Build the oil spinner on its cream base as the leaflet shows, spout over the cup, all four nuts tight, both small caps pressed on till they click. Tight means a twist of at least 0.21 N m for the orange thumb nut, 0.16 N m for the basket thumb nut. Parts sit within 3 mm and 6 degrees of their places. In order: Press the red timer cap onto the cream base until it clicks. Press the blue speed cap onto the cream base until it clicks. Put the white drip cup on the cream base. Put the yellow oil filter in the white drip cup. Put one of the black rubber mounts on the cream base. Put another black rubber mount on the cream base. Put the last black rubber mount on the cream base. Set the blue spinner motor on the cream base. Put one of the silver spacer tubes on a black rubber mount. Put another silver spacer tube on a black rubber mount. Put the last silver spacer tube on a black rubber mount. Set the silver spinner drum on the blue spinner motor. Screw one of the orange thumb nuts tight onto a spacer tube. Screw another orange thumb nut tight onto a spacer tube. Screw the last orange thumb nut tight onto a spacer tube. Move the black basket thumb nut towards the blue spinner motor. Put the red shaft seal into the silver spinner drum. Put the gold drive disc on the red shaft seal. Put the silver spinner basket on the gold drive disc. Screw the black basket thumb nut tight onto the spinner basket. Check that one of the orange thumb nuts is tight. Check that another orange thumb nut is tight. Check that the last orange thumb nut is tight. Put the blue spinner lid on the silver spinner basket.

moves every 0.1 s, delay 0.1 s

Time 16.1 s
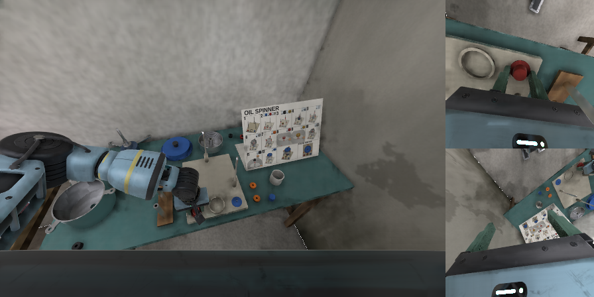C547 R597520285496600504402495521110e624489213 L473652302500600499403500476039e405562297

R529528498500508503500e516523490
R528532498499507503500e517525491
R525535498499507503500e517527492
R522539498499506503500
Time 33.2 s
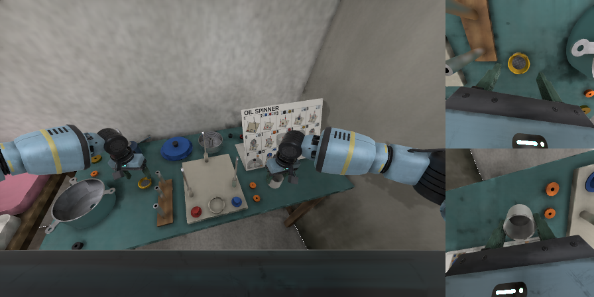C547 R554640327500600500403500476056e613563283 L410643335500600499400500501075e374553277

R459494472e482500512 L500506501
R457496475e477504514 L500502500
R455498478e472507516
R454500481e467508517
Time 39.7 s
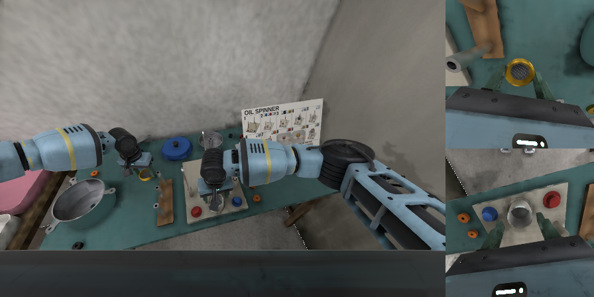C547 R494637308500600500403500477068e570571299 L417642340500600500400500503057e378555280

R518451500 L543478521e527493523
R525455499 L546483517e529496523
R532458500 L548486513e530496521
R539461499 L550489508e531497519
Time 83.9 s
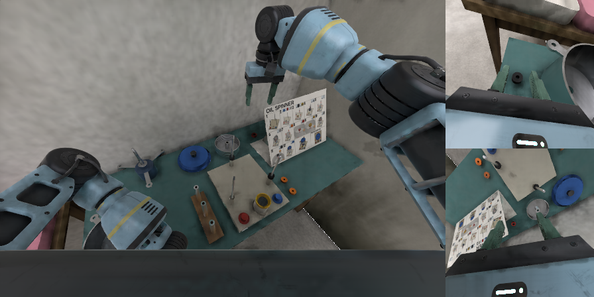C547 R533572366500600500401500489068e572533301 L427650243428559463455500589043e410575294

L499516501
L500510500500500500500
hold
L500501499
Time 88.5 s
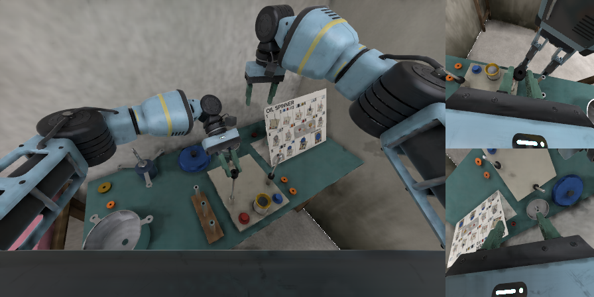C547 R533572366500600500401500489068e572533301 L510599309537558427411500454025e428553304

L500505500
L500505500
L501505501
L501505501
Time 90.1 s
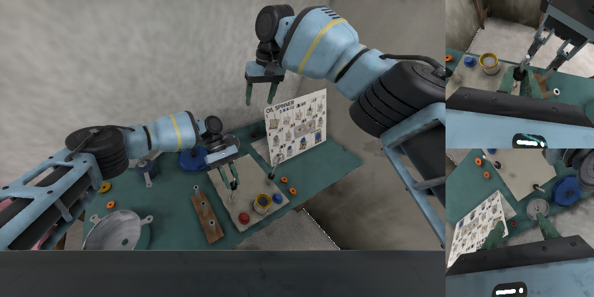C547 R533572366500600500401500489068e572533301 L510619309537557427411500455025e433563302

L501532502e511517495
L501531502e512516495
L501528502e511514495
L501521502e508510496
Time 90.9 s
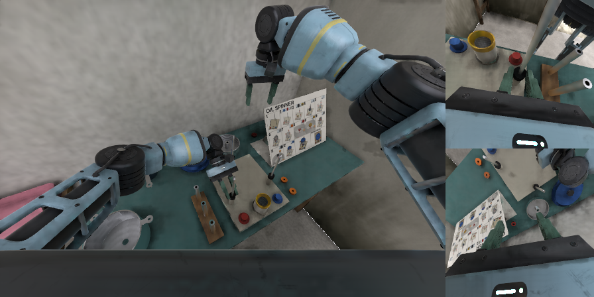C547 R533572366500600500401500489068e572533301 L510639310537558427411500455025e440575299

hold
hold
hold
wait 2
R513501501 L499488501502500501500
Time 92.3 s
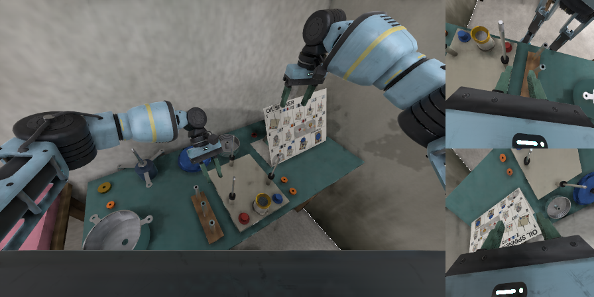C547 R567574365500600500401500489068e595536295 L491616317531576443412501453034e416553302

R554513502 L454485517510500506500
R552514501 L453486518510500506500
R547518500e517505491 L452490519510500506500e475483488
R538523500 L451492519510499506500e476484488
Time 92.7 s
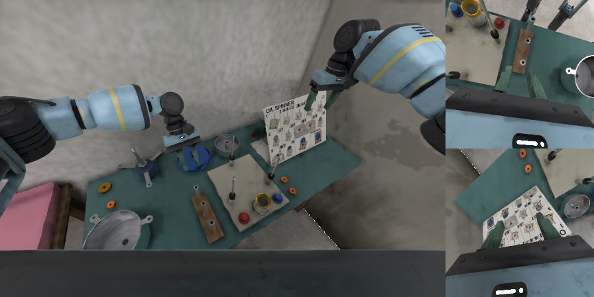C547 R590579365499600500401499489068e604539291 L471609326524587456412501453034e403543298

R528524500 L451494519510499506500e477487487
R516521500 L451495519510500506500e478490486
R506514500 L451496519510500506500e480491486
R501507500 L451496518510500506500
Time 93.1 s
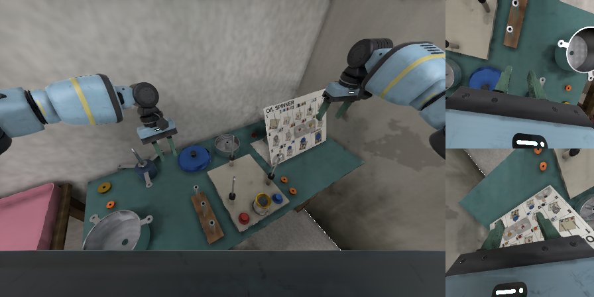C547 R603589365500600500401500489068e608542289 L449606334517594471412501452034e392537292

R500502500 L451496518510499506500
L450498518510499507500
L451498518511500507500
L455499517510500506500e486496487
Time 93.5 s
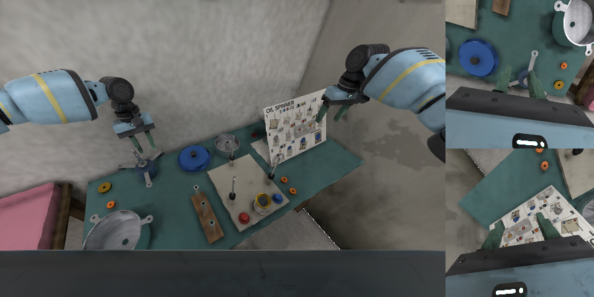C547 R604591365500600500401500489068e609543289 L427605343508599486413500451034e384536285

L461502515508499505500e490497490
L473505511506499504500
L484507506504500502500
L493506503
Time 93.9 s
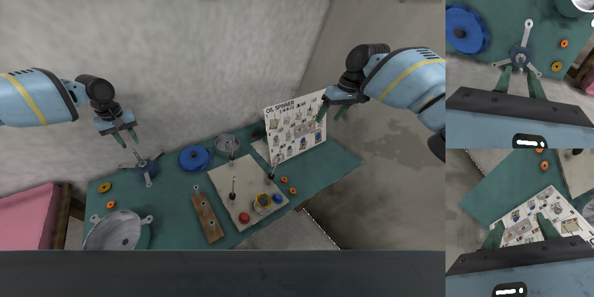C547 R603591365500600500401500489068e609543289 L411605349501600498413500450034e379535281

hold
hold
L500501500
hold
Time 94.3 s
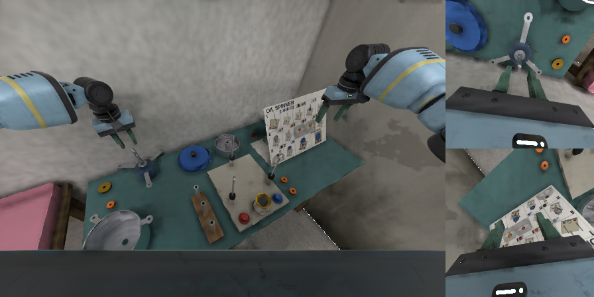C547 R603591365500600500401500489068e609543289 L409607350501600500413501451034e378536281

hold
L500506500
L500514501500500501500
L500522502
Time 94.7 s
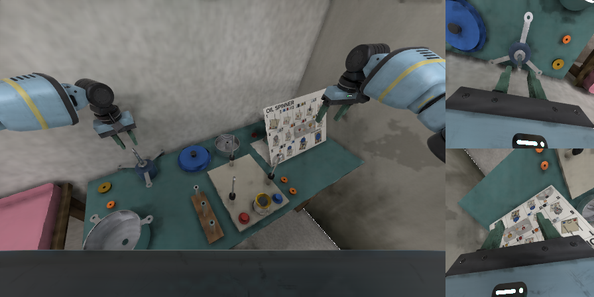C547 R603591365500600500401500489068e609543289 L409609350501600500413500451034e379536281

L500525503
L500527502
L499527501
L499525500e503508503
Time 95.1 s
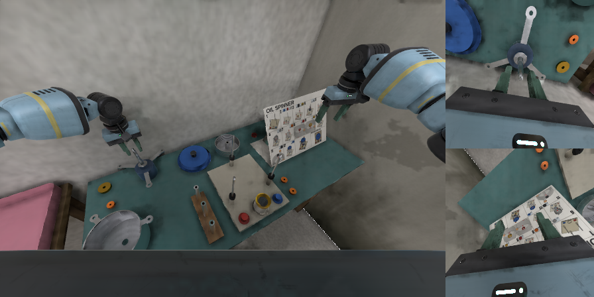C547 R603591365500600500401500489068e609543288 L409620351500600500413500451034e380541283

L499521499
L500514500
L500508500
L500503500
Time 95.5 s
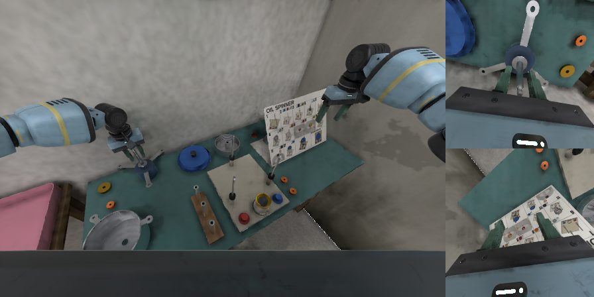C547 R603590365500600500401500489068e609543288 L409628351500600500413500451034e381545284

hold
hold
L500500500500500500466
hold
hold
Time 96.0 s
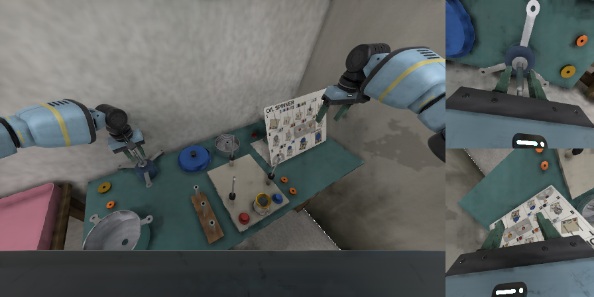C547 R603591365500600500401500489068e609543288 L408628351500600500413500451032e381545284

hold
hold
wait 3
L500494500
L501484500500501500500
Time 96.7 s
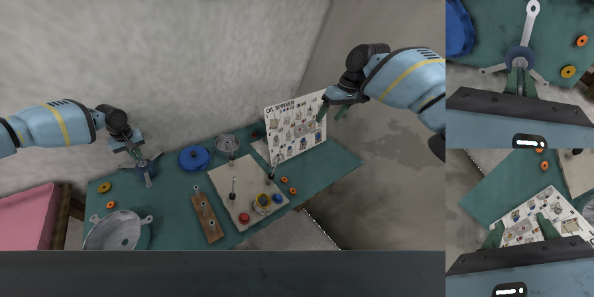C547 R603591365500600500401500489068e609543288 L409628351500600500413500451012e381545284

L507465500500506500500
L515447501501510500500
L527441498501512500500e502473499
L536447496501513499500e506475502
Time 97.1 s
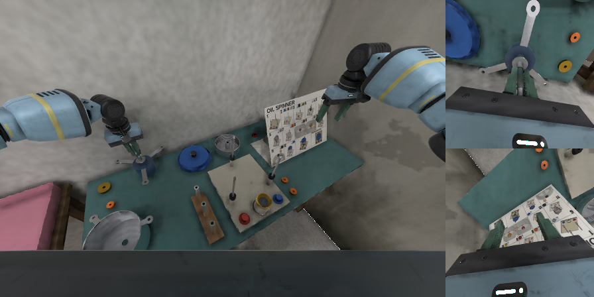C547 R604590365500600500401500489068e609543288 L411617350499600499409499458012e381540283

L543456495501513499500e511479506
L546463495501513500500e515482509
L549468494500513500500e519484512
L551472492500513499500e522487514
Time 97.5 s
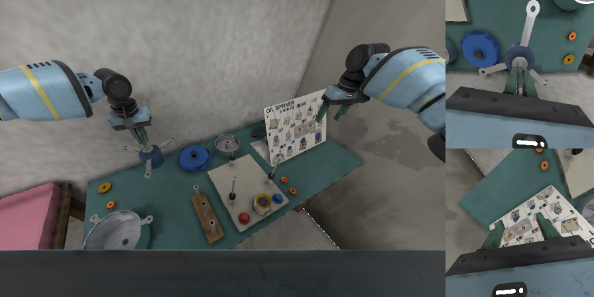C547 R604591365500600500401500489068e609543288 L429599348499600500403499477012e385532285

L552475493500513499500e524487513
L551477494501513500500e527488514
L552482493500513500500e530490515
L553484492500513500500e532491514
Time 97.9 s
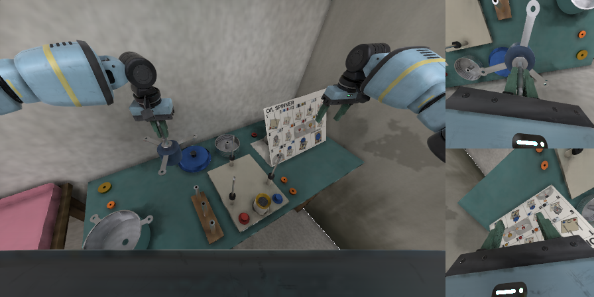C547 R603591365500600500401500489068e609543288 L451590345500600500400500497012e396527291

L554484492500513500500e535491513
L553485491500512500500e537492512
L553488491500512500500e538495511
L554489492500513500500e541497510
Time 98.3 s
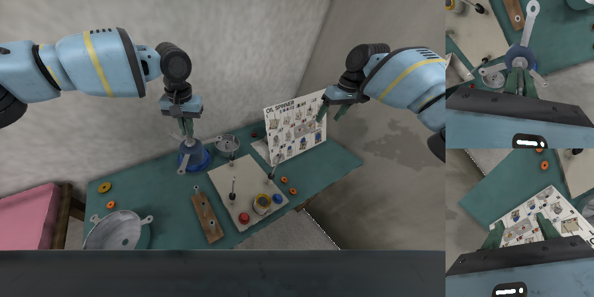C547 R603591365500600500401500489068e609543288 L474585341499600499401500516012e411524298

L556490493500513500500e545497508
L556491492501513499500e547497506
L556492492501513499500e548499503
L554493492500512500500e550501500
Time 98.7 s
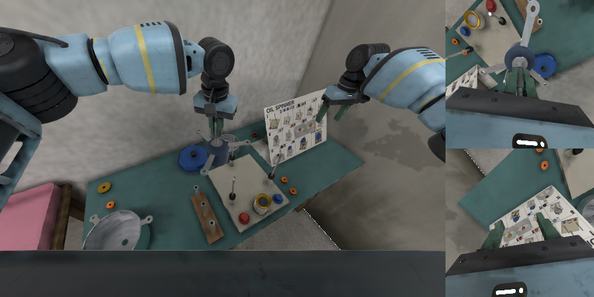C547 R603591365500600500401500489068e609543288 L499583338500600500407500535012e431523301

L549495492500511500500e548504499
L542497494500510500500e541504496
L529502496500507500500e529505496
L515505497500504500500e515505498
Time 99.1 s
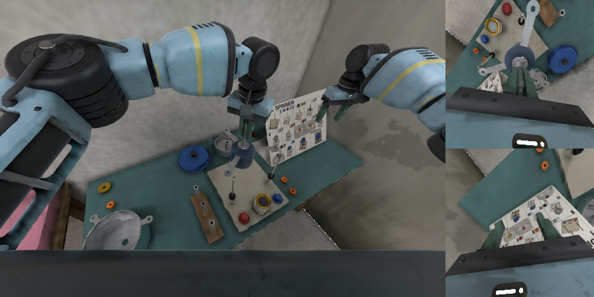C547 R603591365500600500401500489068e609543288 L521582335500600500414500551012e451525300

L504503498e506503500
L500499499e501500500
Le500497499
hold
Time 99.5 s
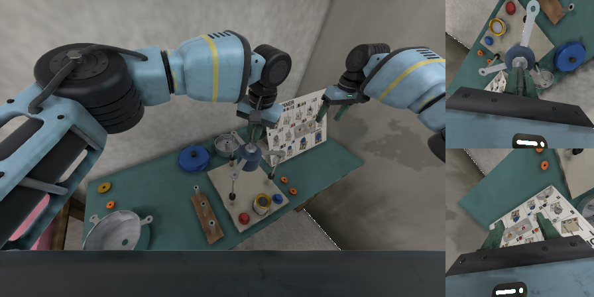C547 R603590365500600500401500489068e609543288 L525585334500600500416500554012e456527300

hold
hold
hold
hold
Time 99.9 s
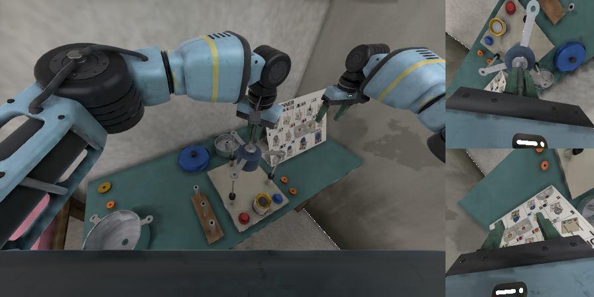C547 R603591365500600500401500489068e609543288 L525585334500600500416500554012e455527300

hold
hold
hold
L500495498
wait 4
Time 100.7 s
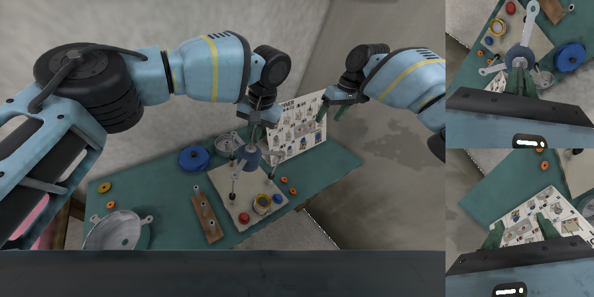C547 R603591365500600500401500489068e609543288 L525585334500600500416500554012e455527300

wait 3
L500497500
L500499500
L500501500
L499500499
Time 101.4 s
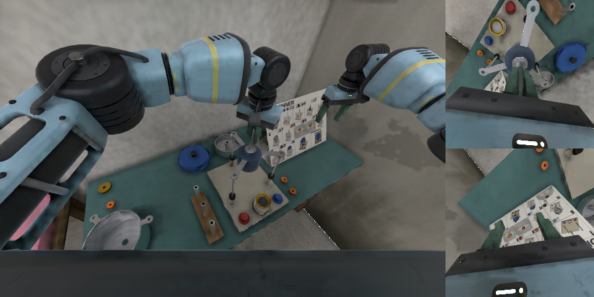C547 R603591365500600500401500489068e609543288 L525587334500600500416500554012e455528300

L499500499
L499499499
L500499499
L500499500
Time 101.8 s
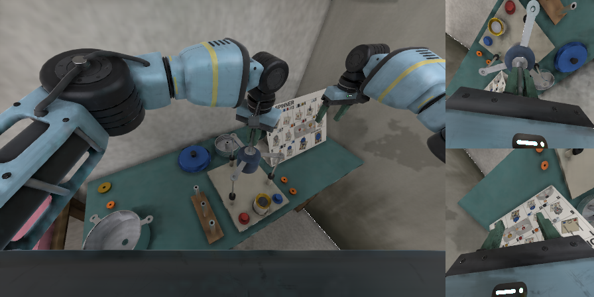C547 R603591365500600500401500489068e609543288 L525589334500600500416500554012e455529300

L501500500
L501499499
L500497499
hold
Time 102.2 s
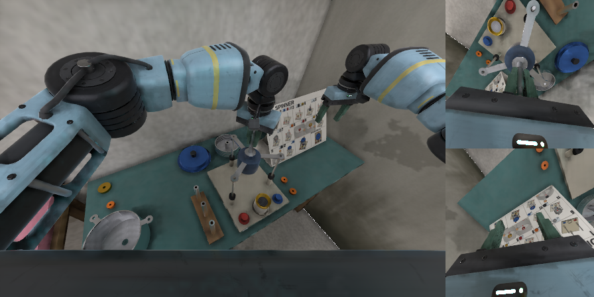C547 R603591365500600500401500489068e609543288 L525590334500600500416500554012e455530300

hold
hold
L500502499
L500510499
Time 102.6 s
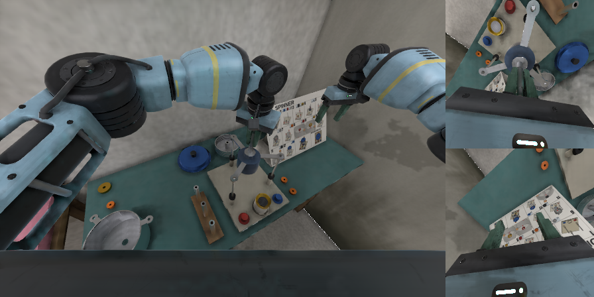C547 R603591365500600500401500489068e609543288 L525591334500600500416500554012e455530300

L500518499e500508501
L500523500e502510501
L500526499e503514502
L499527500e503515502
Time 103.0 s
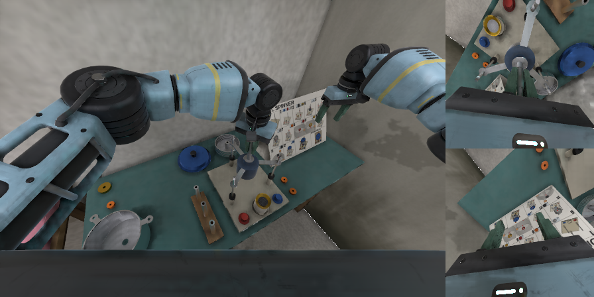C547 R603591365500600500401500489068e609543288 L525602334500600500416500554012e456534301

L499526499e504515502
L499524499e503514501
L500522498e503513500
L500518499e504511500
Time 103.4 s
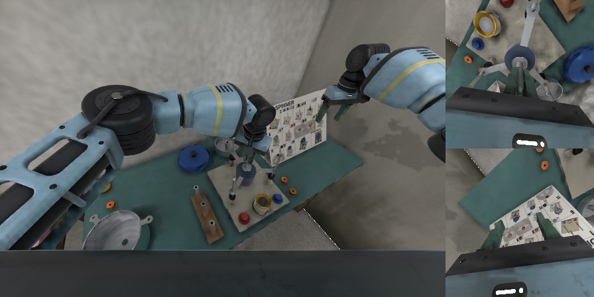C547 R603591365500600500401500489068e609543288 L525615334500600500416500554012e456542302

L500512500e504508500
L500507500e503505500
L500501499e502500500
L500505499500500500514e501501500
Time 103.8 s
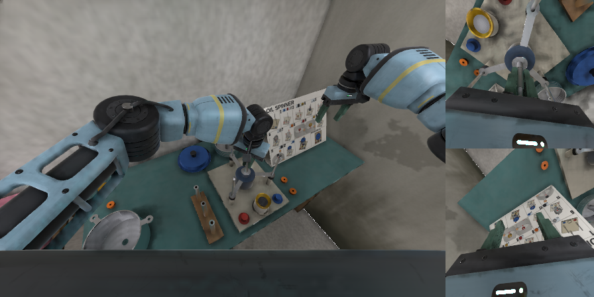C547 R603591365500600500401500489068e609543289 L525621334500600500416500554012e458546302

L500505499500500500512
hold
hold
hold
hold
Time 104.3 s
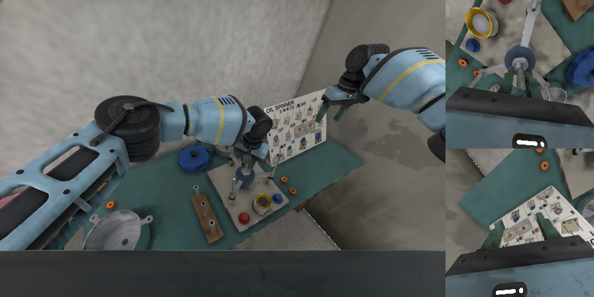C547 R603591365500600500401500489068e609543288 L525622334500600500416500554024e458546302

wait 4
L500500501
hold
hold
hold
R490499492500500500468 L500493500
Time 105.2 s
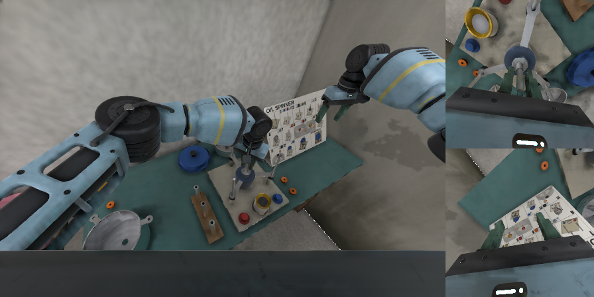C547 R603591365500600500401500489068e609543288 L525622334500600500416500554024e458547302

R479500484 L500485500
R469501476500499500500 L500478500
R461502470 L500474499
R457502468500499500500 L500472500
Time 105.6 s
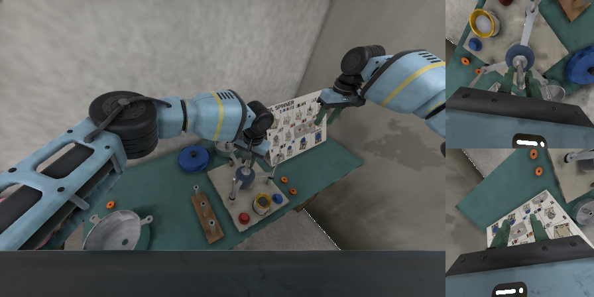C547 R595591359500600500401500488036e614544285 L525617334500600500416500554024e457544302

R457502468 L497471499
R457502468499499500500e504500496 L483471495500498500500e479477502
R457501467e501499499 L467471490500496500500e462473503
R456501468499499501500e498501501 L457478485500496500500e452477502
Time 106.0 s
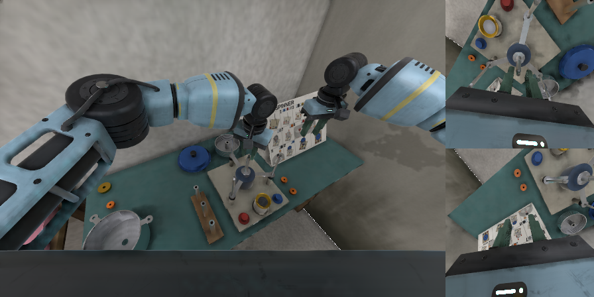C547 R576592345501600500401501487036e618546281 L522604333500600500415500553024e452536302

R456503468499498501500e495503505 L452487482500496500500e448483499
R456503470e492502507 L450493484500496501500e448487496
R457504470500499500500e488502510 L449498485499496501500e449492493
R456504470e484502512 L450501485499496500500e450495490
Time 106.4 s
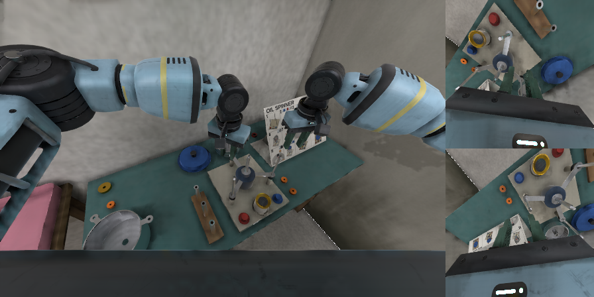C547 R557593331500600500401500485036e616547283 L502597327500600501412499548024e430527302

R455506470499499500500e481503514 L449505484499496500500e451497488
R456507470 L449507484499496500500e453499485
R458508469500499501500 L450510483500496500500
R460509469500499501500 L451512482500496500500
